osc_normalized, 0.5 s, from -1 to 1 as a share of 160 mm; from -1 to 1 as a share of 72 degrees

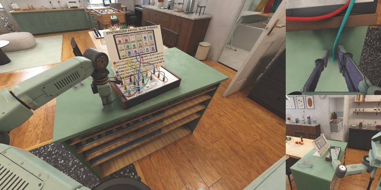R 676 -50 28, 0 3 -100, -100 -2 0, 24. Base. Head -26 43. Camera 231 -36 471, 66 -32 -68, -44 -90 0

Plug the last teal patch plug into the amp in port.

[0.000, 0.000, 0.000, 0.000, 0.000, 0.000, 1.00, 0.000, 0.000, 0.000, 0.000, 0.000]
